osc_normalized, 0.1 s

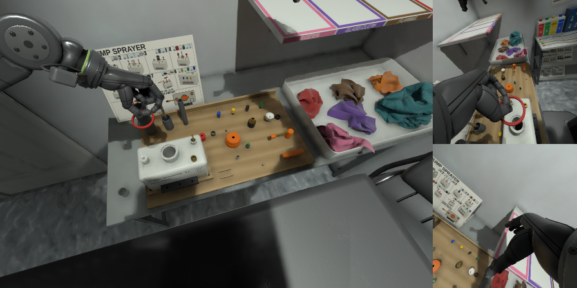R 517 -272 524, 0 0 -100, 100 0 0, 81, tips 13 -10 103, 18 89 104, 3 89 105, -11 90 102, -24 88 86. L 389 55 371, -40 -14 -91, -43 90 5, 0, tips 15 -33 90, 16 -46 91, 6 -37 56, -8 -35 50, -18 -34 45. Base. Head -15 61. Camera 116 -18 681, 46 -13 -88, -26 -97 0

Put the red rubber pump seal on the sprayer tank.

[0.000, 0.000, 0.000, 0.000, 0.000, 0.000, -1.00, 0.000, 0.000, 0.000, 0.000, 0.000, 0.000, 0.000, 0.000, 0.000, 0.000, 0.000, 0.000, 0.000, 0.000, 0.000, 0.012, -0.013, -0.114, 0.000, 0.000, 0.000, 1.00, 0.000, 0.000, 0.000, 0.000, 0.000, 0.000, 0.000, 0.000, 0.000, 0.000, 0.000, 0.000, -0.002, 0.000, 0.006, 0.000, 0.000, 0.000, 0.000, 0.000]
